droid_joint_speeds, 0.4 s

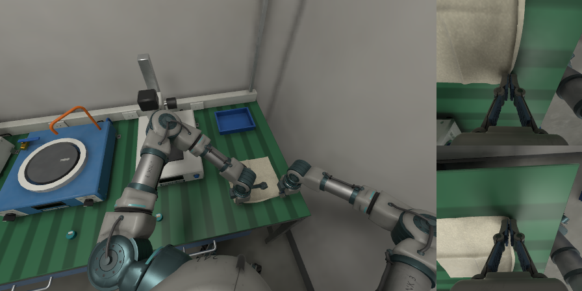R joints 94 29 -113 97 88 -68 124, 488 -112 824, 1 0 -100, -82 -57 0, 2. L joints 101 22 -122 115 85 -60 37, 376 58 824, -1 0 -100, -82 -57 1, 2. Torso joints 343. Base. Camera 85 28 1637, 53 23 -81, 40 -92 0

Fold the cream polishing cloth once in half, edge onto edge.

[0.18, -0.10, 0.21, -0.18, 0.20, -0.18, -0.13, 1.00, 0.33, 0.18, 0.10, 0.01, 0.29, -0.19, -0.29, 1.00, -0.003, 0.000, 0.000, 0.000]
